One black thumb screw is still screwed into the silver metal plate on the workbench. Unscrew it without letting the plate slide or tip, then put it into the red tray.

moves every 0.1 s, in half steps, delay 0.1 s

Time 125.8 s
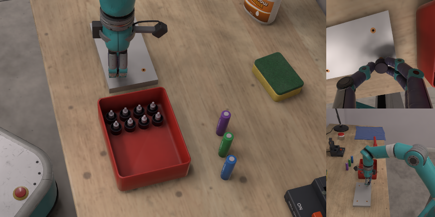C555 R491702408500600500530500405014t500485622i510514623m490514623e431623423

R500500500500384500500
R500500500500384500500
R502500499500386500500
R502498499500386500500
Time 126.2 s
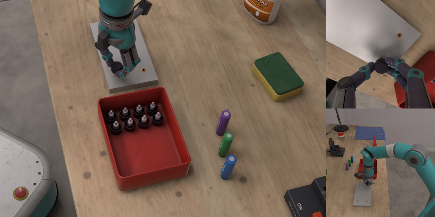C555 R491702408500600500591500458014t500485622i510514623m490514623e430623423

R502500499500384500500
R500500500500384500500
R500500500500384500500
R500500500501384502500
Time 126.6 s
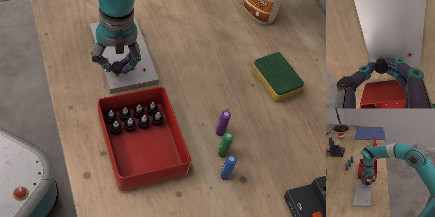C555 R491702408501600500592500538014t500485622i510514623m490514623e430623423

R500500500501384502500
R501500502500386500500
R501500502500386500500
R501500502500386500500
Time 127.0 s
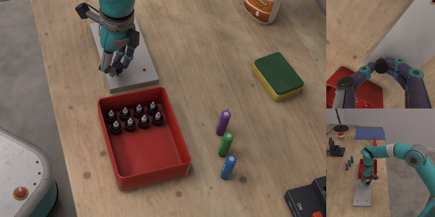C555 R491702407500600500535500594014t500485622i510514623m490514623e430623423

R501500502500384500500
R499500502500384500500
R499500502498384501500
R499500502498392501500
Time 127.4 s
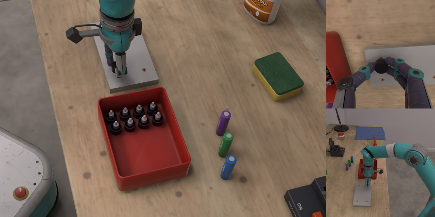C555 R491702407500600500454500589014t500485622i510514623m490514623e430623423

R499498502500430500500
R499496502
R499496502500496500500
hold
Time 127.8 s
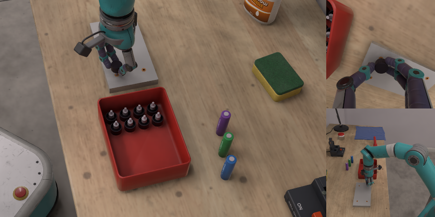C555 R491701408500600500429500570014t500485622i510514623m490514623e430623423

R500498500
hold
Rt500509497i500495499m500493498
R500494500i500494498m500492497
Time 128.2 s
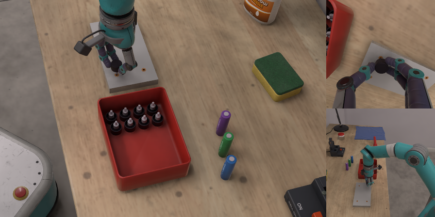C555 R491701408500600500429500570014t500485622i510514623m490514623e430623423

R500486500500502500500t500510496
R500476500501512498500
R499466498502526493500
R502458491504534491500
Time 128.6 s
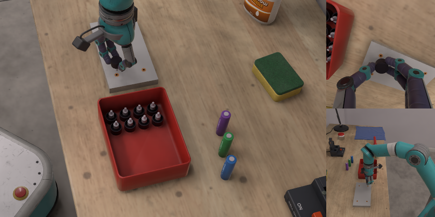C555 R491696408502600500435501576014t500486622i510514623m490514623e428621423

R506454484504536493500
R512460468506536492500
R517470454506536492500
R521484445506536492500
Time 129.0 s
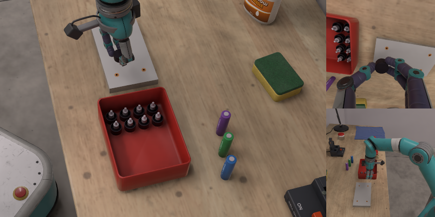C555 R493689403508600503454501589014t500486622i510514623m490514623e426620422

R524494442506536492500
R524500442506536492500
R523500440508536492500
R523500440508536492500
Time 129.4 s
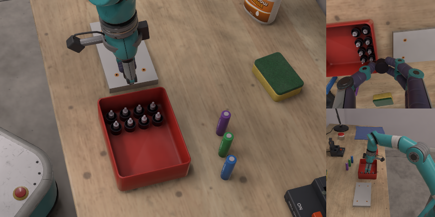C555 R498687391514599505479498598014t500486622i510514623m490514623e429624415

R524500442508536492500
R524500442508534492500
R524500442510534491500
R521502445510536491500
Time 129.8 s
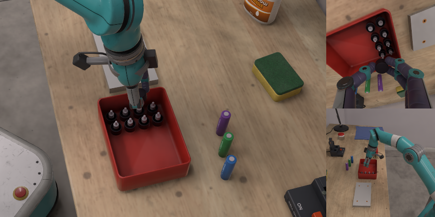C555 R503687377522597507507491599014t500486622i510514623m490514623e434634406

R520502449511536493500
R518502458511536493500
R515506463513534493500
R511508472513534493500
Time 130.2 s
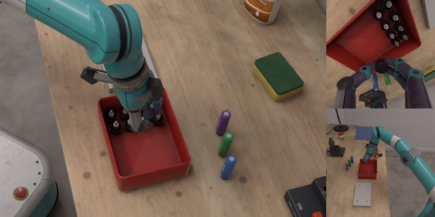C555 R507688369528596508529484594014t500486622i510514623m490514623e436642400

R508510481513532494500
R504506493509520496500
R501502498503508497500
hold
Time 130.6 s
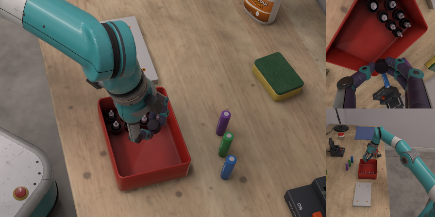C555 R508689366533594510545475586014t500486622i510514623m490514623e436645397

hold
R500514500
R500530500
R500546500
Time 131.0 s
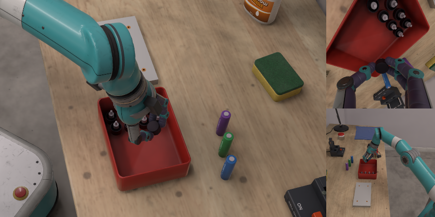C555 R508691366533594510545475586014t500486622i510514623m490514623e436644397

R500554500
R500552500
R500542500
R498528501
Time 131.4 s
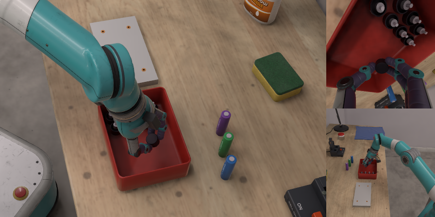C555 R508702366533594510545475586014t500486622i510514623m490514623e435644398

R498516501
R500506500
hold
hold
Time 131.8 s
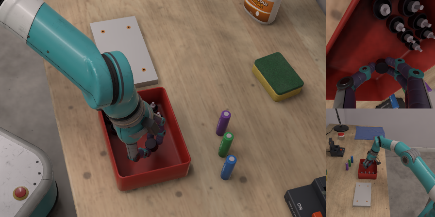C555 R508705366533594510545475586014t500486622i510514623m490514623e436644397

hold
Rt500504499i500497499m500496499
Rt500499500i500499500m500499500
Rt500498500i500502500m500502500
Rt500498500i500503500m500503500
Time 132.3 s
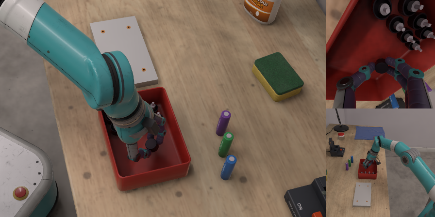C555 R508705366533594510545475586016t500484622i510514623m490515624e436644397

Rt500497500i500504500m500504500
Rt500492500i500508500m500508500
Rt500491500i500509500m500509500
hold
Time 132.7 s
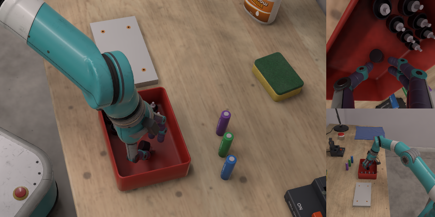C555 R508705366533594510545475586026t500479623i510520623m490520624e436644397

hold
hold
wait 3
R500498500
R498492501
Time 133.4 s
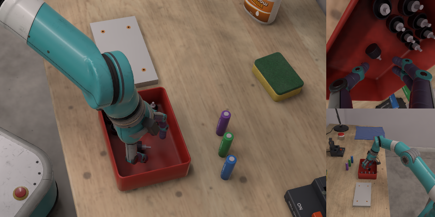C555 R508705366533594510545475586037t500474622i510525623m490526624e436644397

R496484499
R493470498
R493452498
R491438498
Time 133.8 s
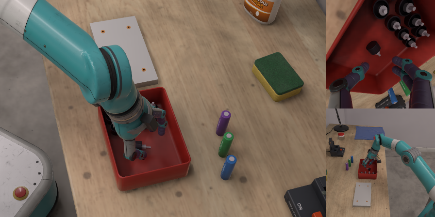C555 R507698365533594510545475586037t500474622i510525623m490526624e434642398

R487428497
R487426497
R489430497
R491452498
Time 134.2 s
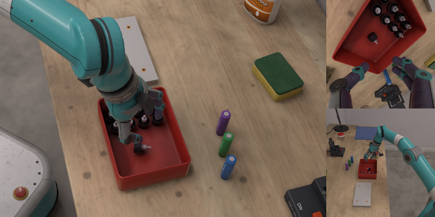C555 R504683365533594510545475586037t500474622i510525623m490526624e433640398

R496478499
hold
hold
hold
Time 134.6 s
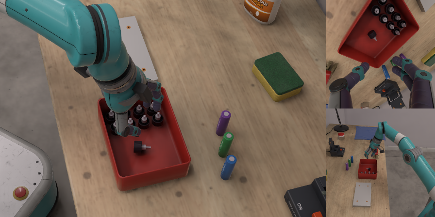C555 R504681364533594510545475586037t500474622i510525623m490526624e433641397

hold
hold
hold
hold
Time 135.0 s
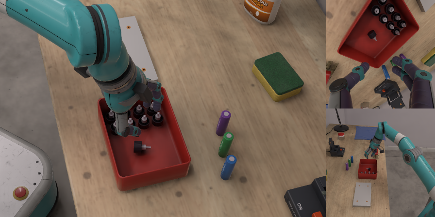C555 R504681364533594510545475586037t500474622i510525623m490526624e433641397

hold
hold
hold
hold
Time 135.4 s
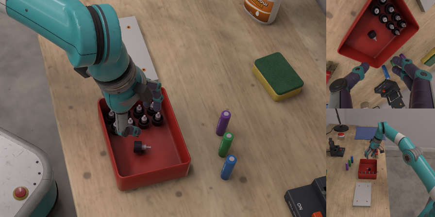C555 R504681364533594510545475586037t500474622i510525623m490526624e433641397

done
